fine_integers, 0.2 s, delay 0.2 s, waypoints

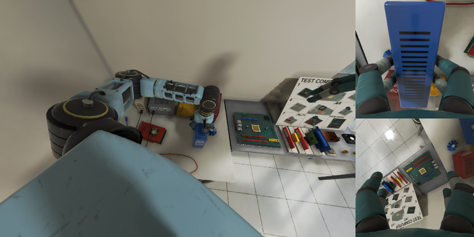R 555 -174 426, 0 0 -100, 0 100 0, 112, tips 19 -66 131, 19 66 131, -19 66 131, -19 -66 131. L 409 143 140, 0 0 -100, -56 83 0, 49, tips 19 32 130, 19 -33 131, -19 -33 131, -19 32 131. Base. Head 40 58. Camera 109 45 688, 40 34 -85, 64 -77 0
55476,-17370,42573,-4,-31391,16,11170,1857,-6584,13116,1857,6568,13122,-1857,6568,13122,-1857,-6568,13122,40864,14349,13958,-9166,29998,48,4918,1856,3233,13036,1857,-3306,13127,-1857,-3306,13092,-1857,3242,13096,0,0,0,6981,10128

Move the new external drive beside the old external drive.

55349,-17332,42617,-6,-31396,10,11170,1857,-6583,13116,1857,6567,13122,-1857,6567,13123,-1857,-6567,13122,40787,14328,14488,-9318,30031,-11,3428,1855,614,12196,1857,701,11490,-1857,736,11445,-1857,-684,11478,18,32,0,6978,10127
